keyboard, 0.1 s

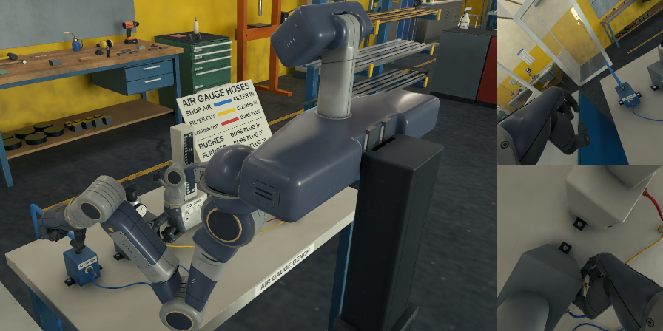R -282 812 1125, -58 64 -51, 47 77 43, 0, tips 18 36 105, 20 59 107, 6 45 63, -10 42 56, -21 41 51. L -399 579 798, -22 97 13, 82 26 -51, 12, tips 17 -28 107, 18 -66 108, 7 -44 74, -10 -40 66, -21 -39 59. Base. Camera 850, 1 43 90, 100 -1 0

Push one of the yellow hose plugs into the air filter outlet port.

R> x1 thumb -1 -7 3 index -1 6 4 L> d11 f11 w8 e1 x4
